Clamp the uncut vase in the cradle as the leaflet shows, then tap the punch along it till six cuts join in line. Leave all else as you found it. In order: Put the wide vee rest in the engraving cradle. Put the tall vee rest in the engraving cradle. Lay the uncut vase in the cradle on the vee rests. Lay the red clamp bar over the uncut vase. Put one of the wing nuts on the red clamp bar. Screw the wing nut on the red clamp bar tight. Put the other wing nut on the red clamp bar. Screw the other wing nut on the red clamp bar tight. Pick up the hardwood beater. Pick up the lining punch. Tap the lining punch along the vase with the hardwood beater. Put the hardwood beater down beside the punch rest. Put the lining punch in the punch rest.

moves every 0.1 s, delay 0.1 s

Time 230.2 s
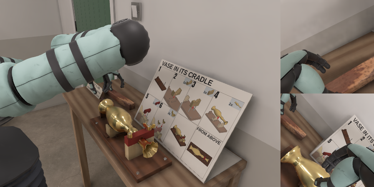C526 R466580419503600503583496556023t513522605i517557606m504556606e493522356 L465606496517595473425494434055t513494604i518427605m503427605e370579479

L474465482
L474469482
L480476487
L487484492
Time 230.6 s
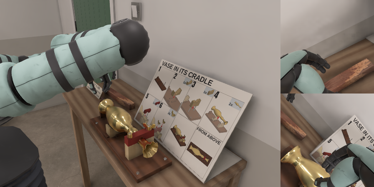C526 R465580419503600503583496556023t513522605i517557606m504556606e493522356 L454591489517595473426495433055t513494604i518427605m503427605e360575485

L494491495
hold
hold
hold
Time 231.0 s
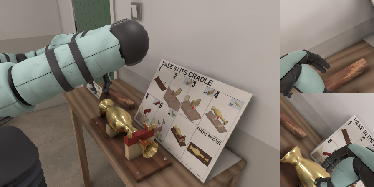C526 R466580419503600503583496556023t513522605i517557606m504556606e493522356 L451587487517595473425494434055t513494604i518427605m503427605e358573486

hold
hold
hold
hold
